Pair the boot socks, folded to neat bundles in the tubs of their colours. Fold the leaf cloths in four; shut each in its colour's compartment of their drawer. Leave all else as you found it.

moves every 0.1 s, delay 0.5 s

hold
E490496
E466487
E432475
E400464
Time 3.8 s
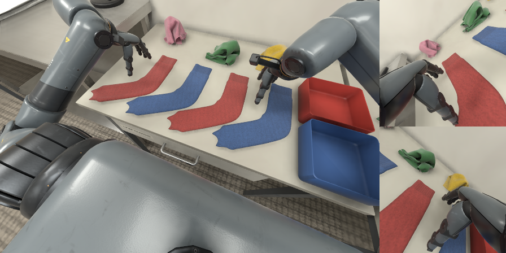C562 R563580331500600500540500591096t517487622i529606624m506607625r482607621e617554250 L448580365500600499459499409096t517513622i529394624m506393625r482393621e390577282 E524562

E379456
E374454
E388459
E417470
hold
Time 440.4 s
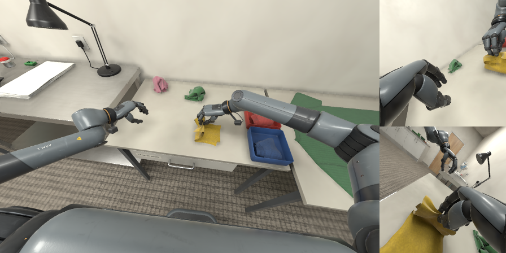C552 R519627355469595506407468516000t517541622i524558625m506555623r486542556e604563283 L441613354536589528460542418031t516477624i526430625m506429625r485429621e372556246 E506552

R512515498501499504500
R510514498500500504500
R508512498500500503500e498507497
R506510499500500502500
R504507500
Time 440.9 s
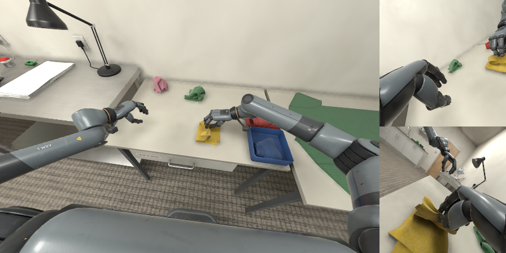C552 R527634354461592506409460514000t517541622i524558625m506555623r486542556e606570277 L441613354536589528460542418031t516477624i526430625m506429625r485429621e372556246 E506552

R502504499500500501500
hold
hold
hold
hold
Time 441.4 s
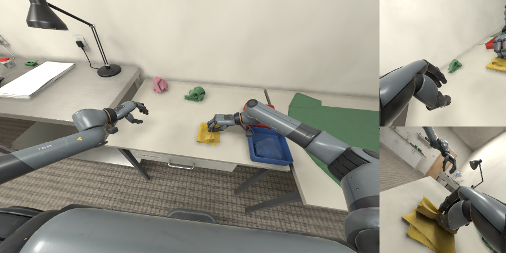C552 R531640353455589507412455513000t517541622i524558625m506555623r486542556e605576275 L441613354536589528460542418031t516477624i526430625m506429625r485429621e372556246 E506552

Rt503524489i499486494m500489495r500500502
R500500500t501507497i500495498m500498499r500498506
Rt500494501i500502500m500505501r500499507
Rt500491501i500503500m500506501r500500507
Rt500490501i500504500m500506501r500499505
Rt500494501
Rt500495500i500505500m500505500r500499502
Rt500497500
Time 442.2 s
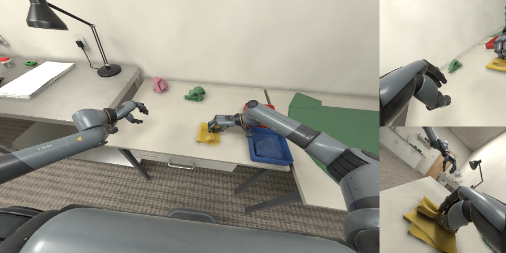C552 R531641353455589507412454513000t517540622i525558624m506556624r487541560e605577274 L441613354536589528460542418031t516477624i526430625m506429625r485429621e372556246 E506552

Rm500502500
hold
hold
hold
R501500500
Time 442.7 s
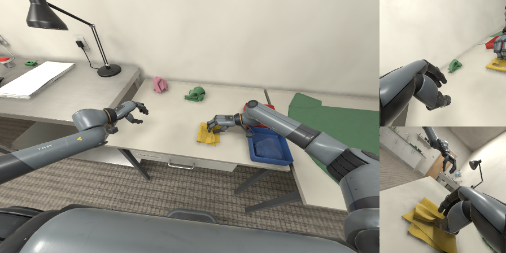C552 R531641353455589507412454513018t517530623i525564624m506564624r487540567e605577274 L441613354536589528460542418031t516477624i526430625m506429625r485429621e372556246 E506552

R502500500t500498500i500502500m500502500
R506501499501500499500
R511502497500500498500t500497500i500502500m500503500
R515502497500500497500i500502500
R518501497500500497500t500498500m500502500
R519500497499500497500
R518499497499500497500t500498500i500501500m500501500
R516497498500500497500e507490498
